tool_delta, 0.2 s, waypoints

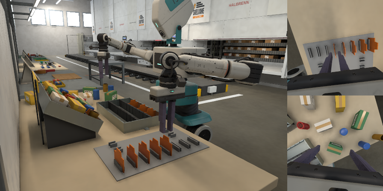R -283 222 1436, 0 100 0, 9 0 100, 128. L 89 314 709, 0 100 0, -86 -1 -51, 24. Base. Camera 1259, 0 25 97, 100 -1 0

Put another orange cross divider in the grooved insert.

R500500500 L500499510 B500500500
